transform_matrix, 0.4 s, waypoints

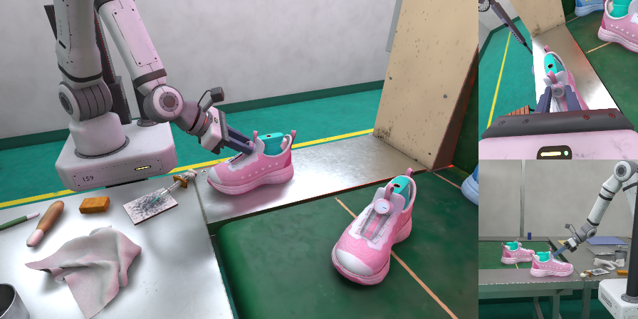R 360 388 114, 0 80 -60, 96 -17 -24, 27. Camera 948 205 450, -82 23 -52, 30 95 -5
matrix: 0.292 0.956 -0.003 0.360 0.572 -0.172 0.802 0.388 0.766 -0.236 -0.598 0.114; gripper: 0.027

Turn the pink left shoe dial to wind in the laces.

matrix: 0.654 0.757 -0.004 0.360 0.455 -0.389 0.801 0.388 0.605 -0.526 -0.598 0.114; gripper: 0.038
